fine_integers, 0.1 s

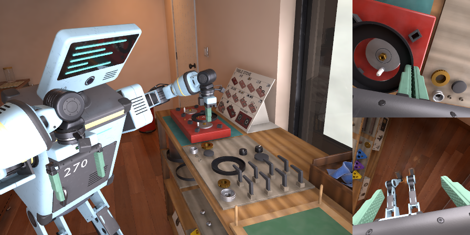R 352 -175 1110, 0 0 -100, 0 -100 0, 110. L 259 597 1009, 0 0 -100, 78 -63 0, 3. Base. Camera 929 -491 1479, -59 74 -33, 79 60 -8
35188,-17490,110989,-31416,-2,-11,11000,25918,59689,100905,-28323,-13574,-15,306,0,0,0

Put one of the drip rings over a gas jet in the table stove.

35161,-17507,110985,-31415,-3,-10,11000,25920,59686,100405,-28297,-13565,1,0,1,-1,1
